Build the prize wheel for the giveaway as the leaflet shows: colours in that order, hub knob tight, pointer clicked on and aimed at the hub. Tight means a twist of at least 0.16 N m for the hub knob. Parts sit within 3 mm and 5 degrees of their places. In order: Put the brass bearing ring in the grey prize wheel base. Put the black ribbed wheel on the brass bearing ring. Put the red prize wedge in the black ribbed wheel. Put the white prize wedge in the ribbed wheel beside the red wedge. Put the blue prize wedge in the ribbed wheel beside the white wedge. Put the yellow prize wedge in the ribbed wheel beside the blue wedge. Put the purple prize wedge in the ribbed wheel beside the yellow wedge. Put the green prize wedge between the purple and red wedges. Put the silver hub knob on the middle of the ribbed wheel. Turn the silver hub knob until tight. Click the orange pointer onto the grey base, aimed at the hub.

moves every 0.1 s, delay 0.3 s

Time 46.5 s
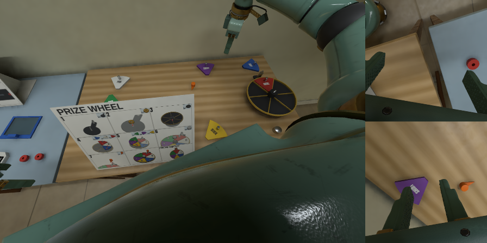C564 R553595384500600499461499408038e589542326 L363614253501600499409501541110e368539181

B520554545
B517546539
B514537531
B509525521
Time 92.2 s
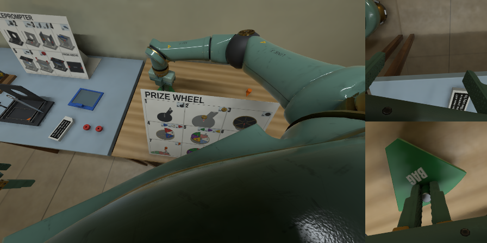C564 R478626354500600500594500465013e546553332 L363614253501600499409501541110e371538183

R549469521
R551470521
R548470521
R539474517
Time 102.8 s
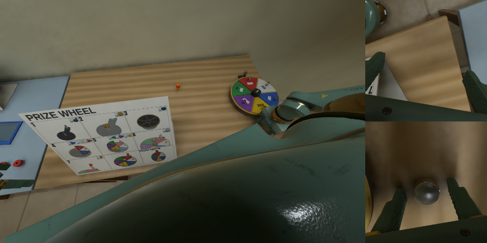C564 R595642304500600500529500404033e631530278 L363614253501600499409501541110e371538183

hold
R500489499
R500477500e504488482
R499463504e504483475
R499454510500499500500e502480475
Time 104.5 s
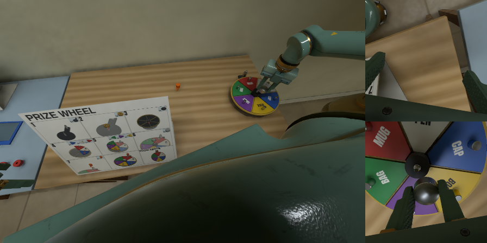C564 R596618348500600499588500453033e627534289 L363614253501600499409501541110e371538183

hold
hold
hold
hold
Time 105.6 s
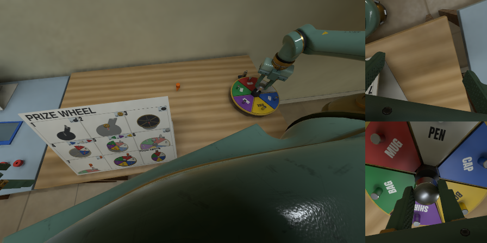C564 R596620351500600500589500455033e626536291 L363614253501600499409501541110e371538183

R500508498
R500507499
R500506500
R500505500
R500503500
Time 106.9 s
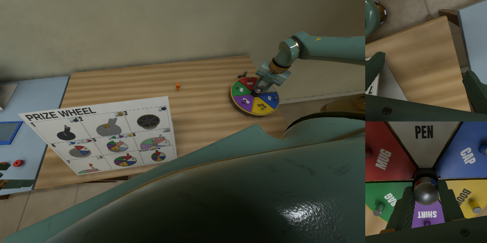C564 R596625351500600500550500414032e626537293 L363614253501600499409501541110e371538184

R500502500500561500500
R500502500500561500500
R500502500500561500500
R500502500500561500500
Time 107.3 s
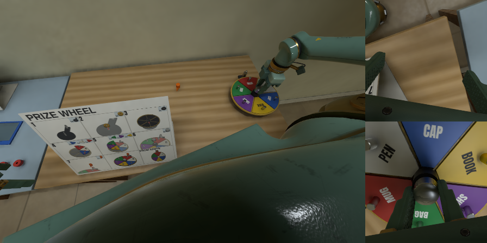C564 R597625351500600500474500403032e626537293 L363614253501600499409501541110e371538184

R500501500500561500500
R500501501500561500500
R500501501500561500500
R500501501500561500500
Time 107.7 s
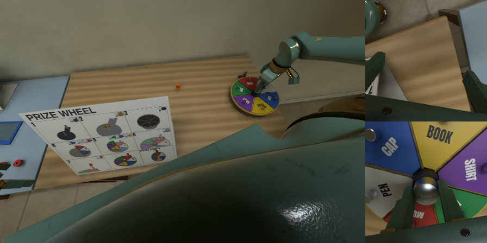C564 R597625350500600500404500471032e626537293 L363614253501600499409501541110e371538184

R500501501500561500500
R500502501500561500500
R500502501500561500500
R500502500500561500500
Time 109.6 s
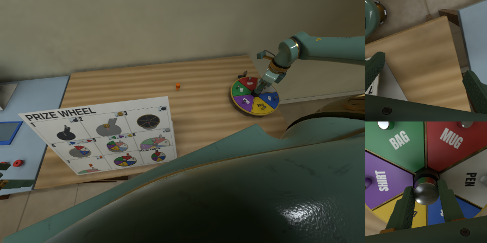C564 R596625350500600501565500576033e626537293 L363614253501600499409501541110e371538183

hold
R500500499500491500500
R500501499500469500500
R501501500500451500500
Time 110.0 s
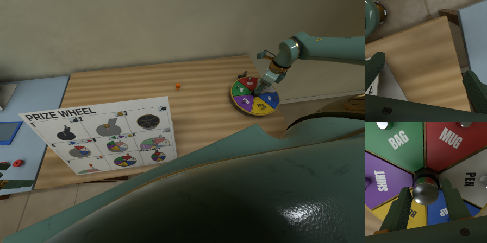C564 R596625350500600501565500576043e626537293 L363614253501600499409501541110e371538183

R501501500500444500500
R501500499500442500500
R500500499500442500500
R500499499500442500500
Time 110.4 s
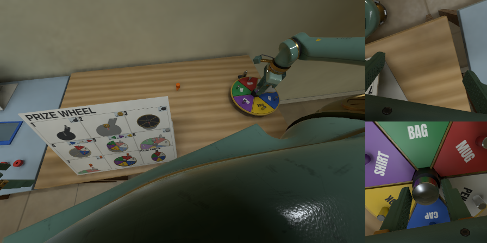C564 R597625350500600500510500600043e626537293 L363614253501600499409501541110e371538183

R500499500500442500500
R500499500500442500500
R500500500500443500500
R500500500501443500500
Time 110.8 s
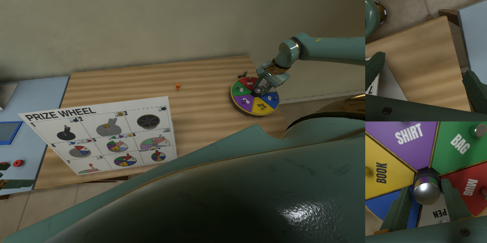C564 R597625350500600500431500573043e626537293 L363614253501600499409501541110e371538183

R500500500501442500500
R500500500500442500500
R500500499500442500500
R500500499500443500500
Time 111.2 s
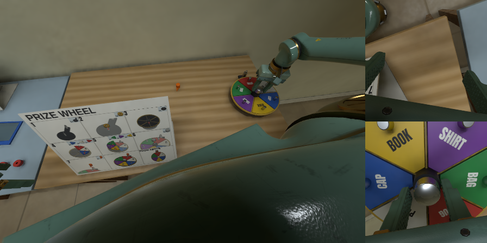C564 R597625350500600500401500486043e626537293 L363614253501600499409501541110e371538183

R500499499500443500500
R500499500500442500500
R501499500500442500500
R501500500500443500500
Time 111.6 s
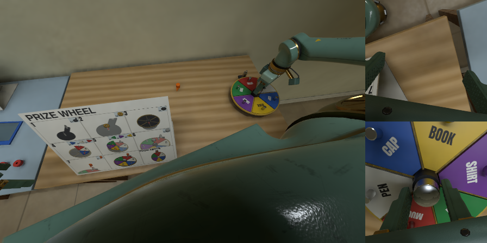C564 R597625350500600500436500423043e625537293 L363614253501600499409501541110e371538183

R500500500500443500500
R499499500500442500500
R499499500500442500500
R500500500500443500500
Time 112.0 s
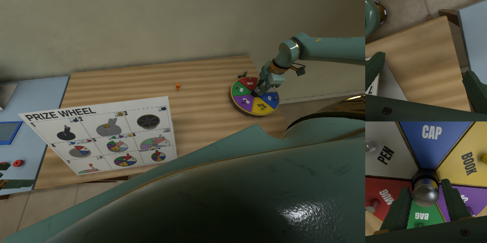C564 R597625350500600500515500401043e625537293 L363614253501600499409501541110e371538183

R501500500500443500500
R500500500500451500481
R500500500500473500500
hold
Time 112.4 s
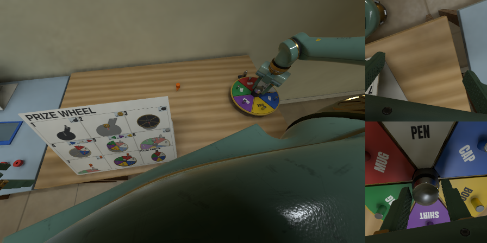C564 R596625350500600500584500446043e626537293 L363614253501600499409501541110e371538183

R501500500500499500500
R501500500500509500500
R501500500500532500500
R501500500499552500500
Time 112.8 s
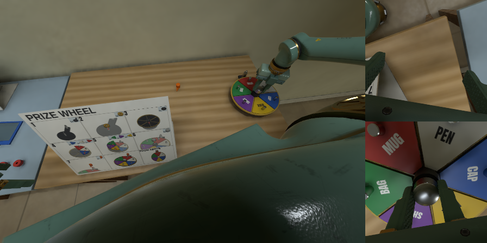C564 R596625350500600500595500468033e626537293 L363614253501600499409501541110e371538183

R501500500499560500500
R500500499500562500500
R501500499500562499500
R501500499500561500500
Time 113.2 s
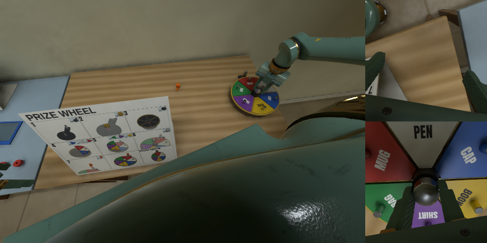C564 R596625350500600500557500418033e625537293 L363614253501600499409501541110e371538183

R500500499500561500500
R500500499500561500500
R500500500500561500500
R500500500499561500500
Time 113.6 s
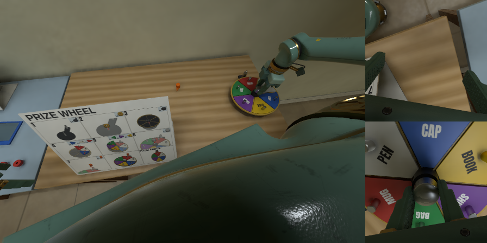C564 R597625350500600500471500404033e626537293 L363614253501600499409501541110e371538183

R500500500500561500500
R500500500500562500500
R500500500500561500500
R500500500500561500500
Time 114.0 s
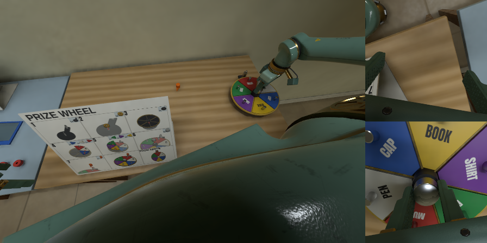C564 R597625350500600500407500463033e625537293 L363614253501600499409501541110e371538183

R501500500500561500500
R501500500500561500500
R501500500500561500500
R501500500500561500500
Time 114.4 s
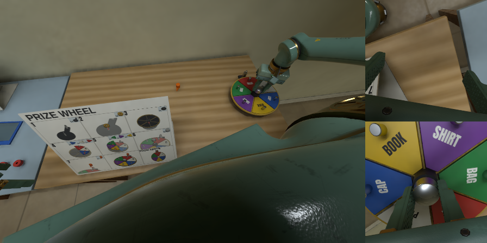C564 R597625350500600500413500549033e625537293 L363614253501600499409501541110e371538183

R501500500500561500500
R501500500500561500500
R501500500500561500500
R501500500500561500500
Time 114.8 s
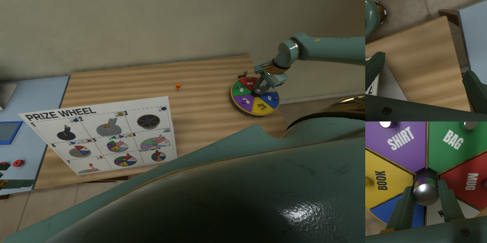C564 R597625350500600500485500599033e625537293 L363614253501600499409501541110e371538183

R501500500500561500500
R501500499500552500500
R501500499500529500500
hold
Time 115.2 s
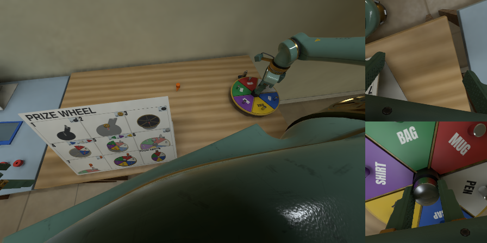C564 R596625350500600500575500567033e625537293 L363614253501600499409501541110e371538183

R501500499500501500500
hold
R501500499500500500514
R501500499500500500510
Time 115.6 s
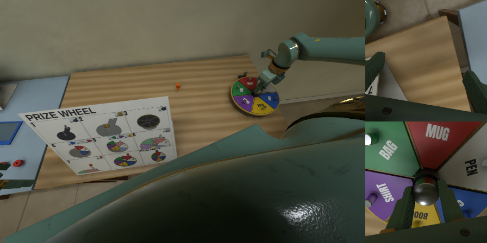C564 R596625350500600500584500554033e625537293 L363614253501600499409501541110e371538183

hold
R500499500
R500499500500490500500
R500499500500468500500
R500500499500448500500
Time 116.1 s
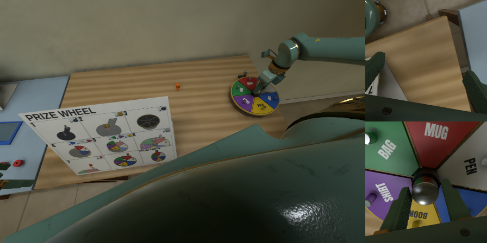C564 R596626350500600500584500554043e625537293 L363614253501600499409501541110e371538183

R500500500500440500500
R499500501500439500500
R499500500500439500500
R500500500500439500500
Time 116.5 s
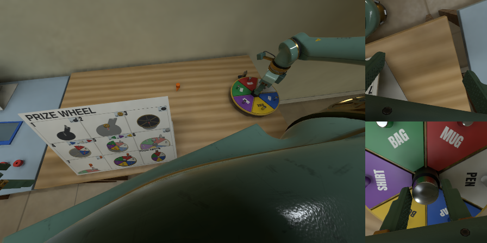C564 R597626350500600500545500589043e625537293 L363614253501600499409501541110e371538183

R501499500501439500500
R501500499500439500500
R500500499500439500500
R499500500500439500500
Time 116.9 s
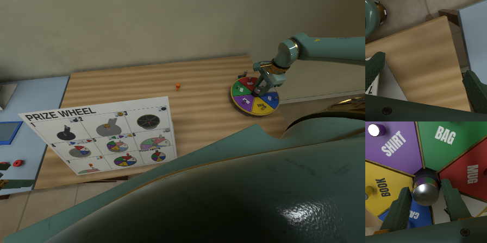C564 R597626350500600500459500591043e625537293 L363614253501600499409501541110e371538183

R500499500500439500500
R500500500500439500500
R501500500500439500500
R501500500500439500500
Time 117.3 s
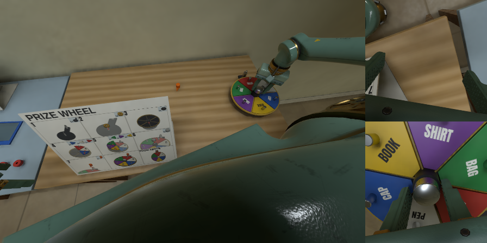C564 R597626350500600500403500524043e625537293 L363614253501600499409501541110e371538183

R501499500500439500500
R500499500500439501500
R500499500500439501500
R500500500500439500500
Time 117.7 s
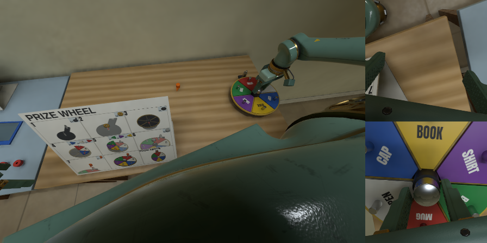C564 R597626350500600500420500439043e625537293 L363614253501600499409501541110e371538183

R500500500500439500500
R500501499500439500500
R500500500500439500500
R500500500500439500500
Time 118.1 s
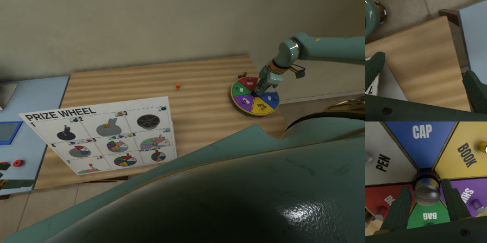C564 R597626351500600500498500400043e625537293 L363614253501600499409501541110e371538183

R500500500500439500500
R500500499500448500481
R500499499500471500500
hold
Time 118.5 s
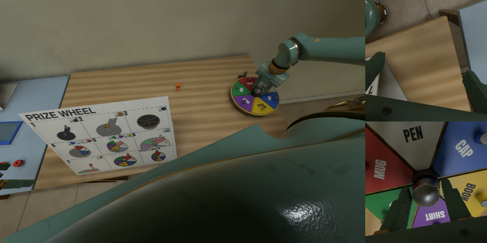C564 R596626350500600500577500436043e625537293 L363614253501600499409501541110e371538183

R501499499500499500500
R501499499500509500500
R501499499500533500500
R501499499500553500500
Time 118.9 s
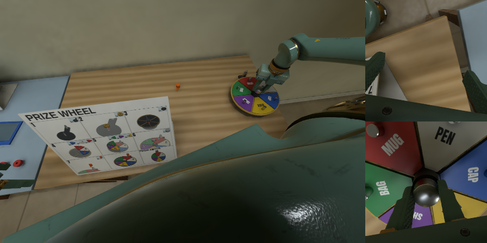C564 R596626350500600500595500468033e625537293 L363614253501600499409501541110e371538183

R501499499500561500500
R501499499500562500500
R501499499500562500500
R501499499500562500500
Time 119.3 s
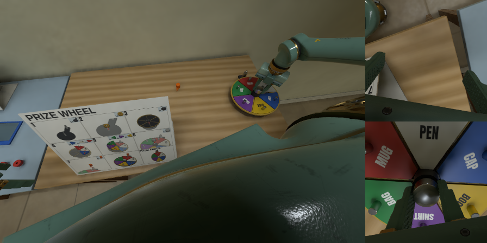C564 R596626350500600500566500425033e625537293 L363614253501600499409501541110e371538183

R501499500500562500500
R501499500500563500500
R501499500500562500500
R501499500500562500500
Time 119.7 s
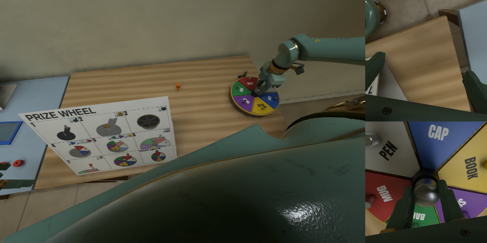C564 R597626350500600500472500404033e625537293 L363614253501600499409501541110e371538183

R501499500500562500500
R501499500500562500500
R501499500500562500500
R501499500500563500500
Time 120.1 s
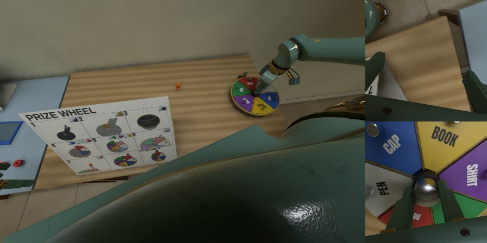C564 R597626350500600500412500452033e625537293 L363614253501600499409501541110e371538183

R501500500500563500500
R501500500500562500500
R502500500500562500500
R502500500500562500500
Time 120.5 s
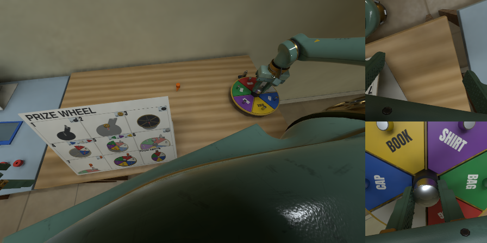C564 R597626350500600500408500539033e625537293 L363614253501600499409501541110e371538183

R502499501500563500500
R502499501500563500500
R502500500500562500500
R503500500500562499500
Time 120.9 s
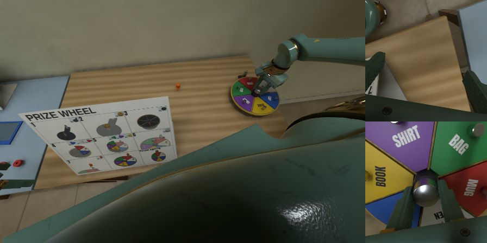C564 R597626350500600500473500596033e625537293 L363614253501600499409501541110e371538183

R503499500500563499500
R502499500500553500500
R502499500500530500500
hold
